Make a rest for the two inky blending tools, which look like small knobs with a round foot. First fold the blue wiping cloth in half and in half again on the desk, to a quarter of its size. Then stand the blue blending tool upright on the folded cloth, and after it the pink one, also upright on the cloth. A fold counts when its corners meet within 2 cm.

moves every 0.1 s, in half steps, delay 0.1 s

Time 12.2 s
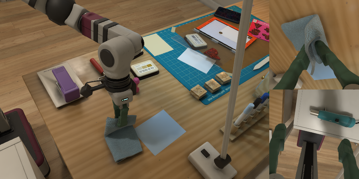C548 R429576291500600500418500443100e372537300 L502630334511596474461528588006e454575391

L514534471491500495500
L508534482495500496518
L503522490497500497500
hold
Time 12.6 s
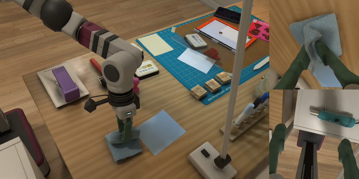C548 R429576291500600500418500443100e372537300 L504637329513594470461533586008e453575385

hold
hold
hold
hold
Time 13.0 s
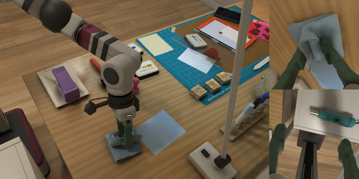C548 R429576291500600500418500443100e372537300 L504637328514594469462534586024e453576385

hold
L506490487500500500528
L511478478500500500535
L504454493500494500500
L496436520501482503532
